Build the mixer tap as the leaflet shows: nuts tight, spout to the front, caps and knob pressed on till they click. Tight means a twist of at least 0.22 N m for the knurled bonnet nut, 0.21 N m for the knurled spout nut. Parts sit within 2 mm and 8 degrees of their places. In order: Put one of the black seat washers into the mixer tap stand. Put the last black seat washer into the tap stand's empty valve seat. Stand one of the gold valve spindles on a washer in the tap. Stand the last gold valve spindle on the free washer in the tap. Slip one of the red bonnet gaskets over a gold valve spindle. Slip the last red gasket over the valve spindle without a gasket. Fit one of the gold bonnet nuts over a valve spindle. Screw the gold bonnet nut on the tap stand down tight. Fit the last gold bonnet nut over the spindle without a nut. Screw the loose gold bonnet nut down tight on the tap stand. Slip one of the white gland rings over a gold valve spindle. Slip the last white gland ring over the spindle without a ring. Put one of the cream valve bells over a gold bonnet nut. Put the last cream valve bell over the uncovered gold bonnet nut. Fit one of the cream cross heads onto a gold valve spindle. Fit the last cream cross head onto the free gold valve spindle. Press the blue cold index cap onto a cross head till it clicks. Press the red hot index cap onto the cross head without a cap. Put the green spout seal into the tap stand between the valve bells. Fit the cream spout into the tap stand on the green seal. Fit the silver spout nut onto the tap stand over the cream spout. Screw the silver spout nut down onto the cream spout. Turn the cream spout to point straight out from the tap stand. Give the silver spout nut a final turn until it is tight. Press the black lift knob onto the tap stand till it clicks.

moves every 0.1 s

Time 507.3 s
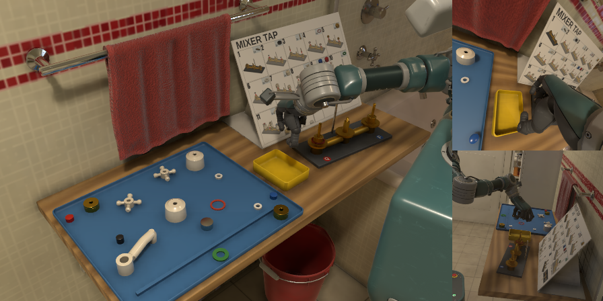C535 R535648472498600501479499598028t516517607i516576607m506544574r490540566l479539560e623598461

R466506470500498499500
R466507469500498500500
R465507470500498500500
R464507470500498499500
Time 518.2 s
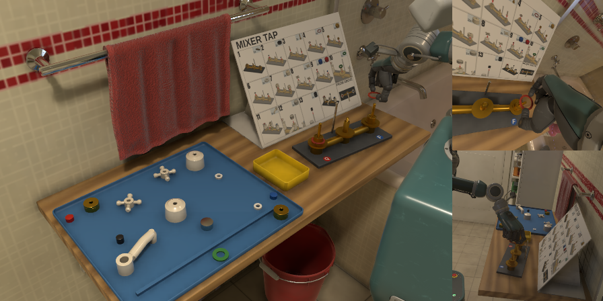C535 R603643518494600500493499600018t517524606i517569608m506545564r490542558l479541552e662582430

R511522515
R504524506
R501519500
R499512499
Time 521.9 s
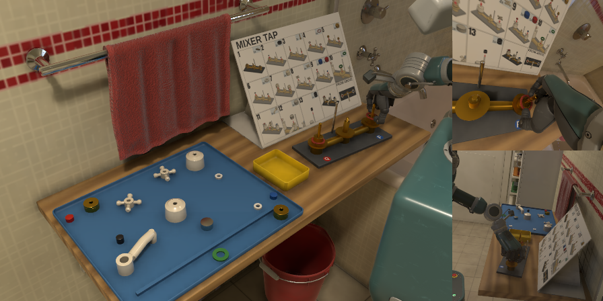C535 R605661521494600501493498600018t516524607i517569607m506545564r490542557l479541552e659583435

R499505498
R499505498
R499505498
hold
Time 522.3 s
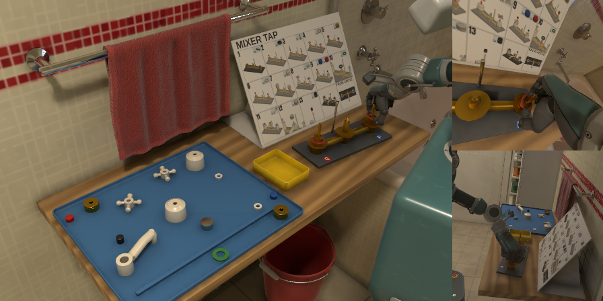C535 R605662521493600502493498600018t516524606i517569606m506545564r490542557l479541552e659584435

hold
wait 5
R499502498
R499499498
R499497498
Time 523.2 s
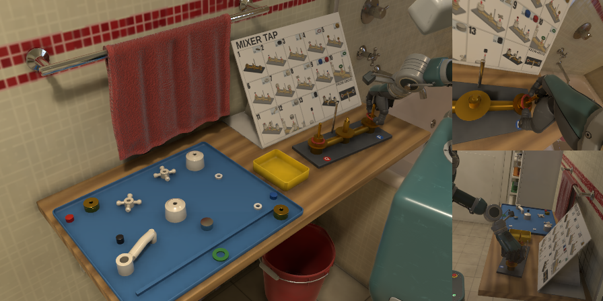C535 R605662521494600501493498600018t516524607i517568607m506545564r490542557l479541552e659584435

R499495498
R499494498
R499493498
R499493498
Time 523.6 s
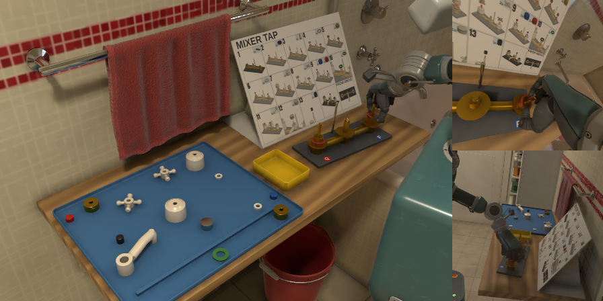C535 R605660521494600501493499600017t516524607i517568607m506545564r490542557l479541552e659583434

R498493499
hold
hold
hold
Rt501502499
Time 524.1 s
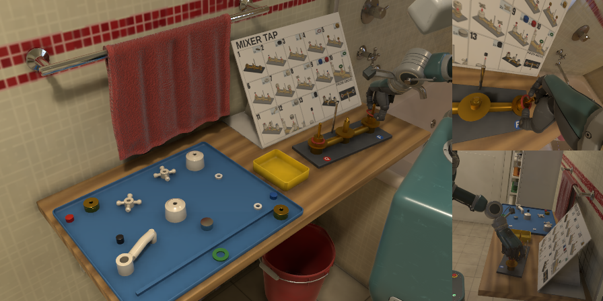C535 R604658521494600501493499600018t516524607i517568607m506545564r490542557l479541552e659583434

hold
hold
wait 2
R499500499
hold
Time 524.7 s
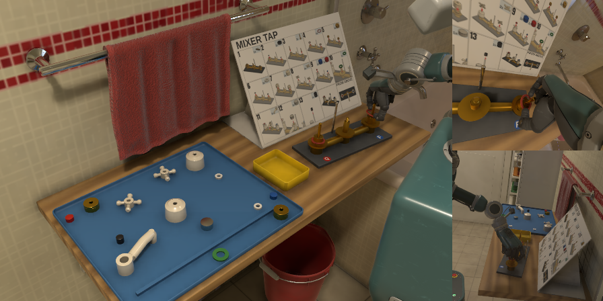C535 R604659521494600501493499600018t517524607i517568607m506545564r490542557l479541552e659583434

R499501499
R500502499
R499503498
R499502498
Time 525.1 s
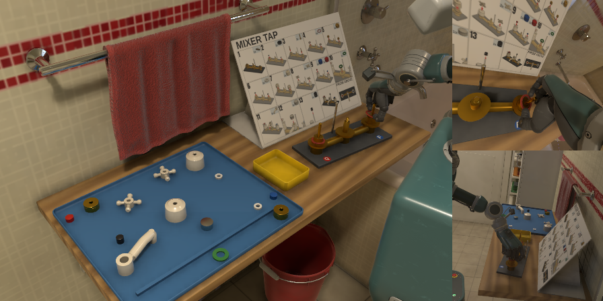C535 R604659521494600501493499600018t517524607i517568607m506545564r490542557l479541552e659583435

R499502498
R500502499
hold
hold
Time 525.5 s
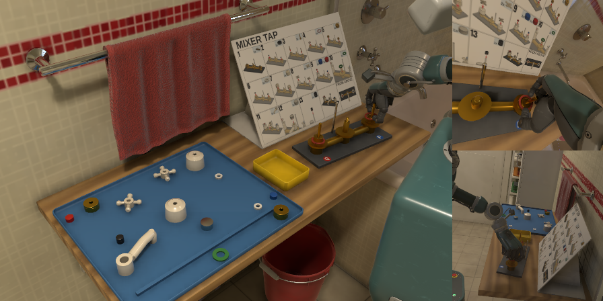C535 R604660521494600501493499600017t517524607i517568607m506545564r490542557l479541552e659583435

hold
hold
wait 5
R500500499
R501499499
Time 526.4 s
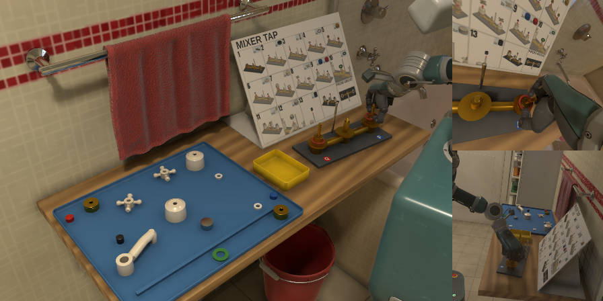C535 R604660521494600501493499600017t517524607i517568607m506545564r490542557l479541552e659583435

hold
R501499498
hold
hold
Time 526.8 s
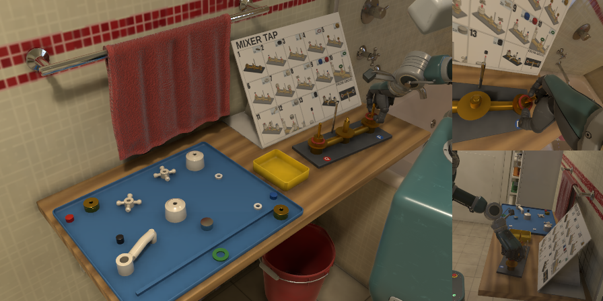C535 R605660521494600501493499600017t517524607i517568607m506545564r490542557l479541552e659583434

hold
hold
Ri500497499
hold
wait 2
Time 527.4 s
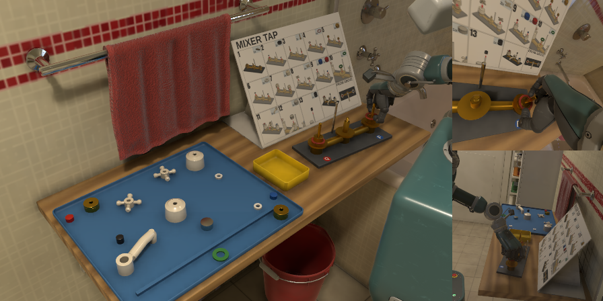C535 R605660521494600501493499600017t517524607i517568607m506545564r490542557l479541552e659583434

R500500499
R500501499
R500502499
R499503499
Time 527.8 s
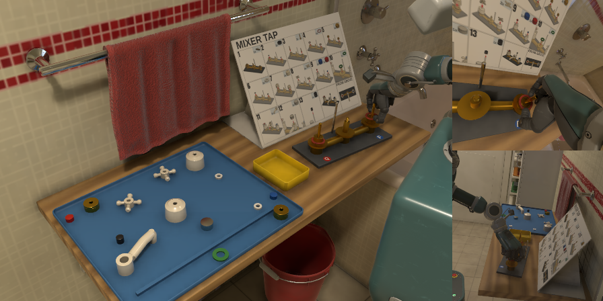C535 R605660521494600501493498600017t517524607i517568607m506545564r490542557l479541552e659583435

hold
hold
hold
hold
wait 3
